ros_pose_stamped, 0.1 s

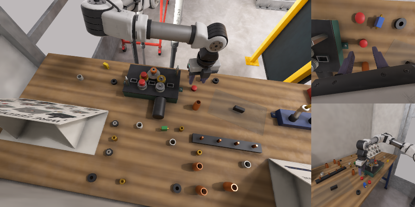R 586 279 76, 0 1 -100, -26 97 1, 47. Base. Camera 988 155 609, -44 -7 -90, -16 99 0
pose: {position: {x: 0.5862, y: 0.2786, z: 0.0762}, orientation: {x: -0.132, y: 0.991, z: 0.006, w: 0.001}}
gripper: {position: 0.0470}
base: {forward: 0.0000, left: 0.0000, turn_left: 0.000}

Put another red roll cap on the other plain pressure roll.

pose: {position: {x: 0.5862, y: 0.2786, z: 0.0742}, orientation: {x: -0.132, y: 0.991, z: 0.006, w: 0.001}}
base: {forward: -0.0001, left: -0.0003, turn_left: 0.000}
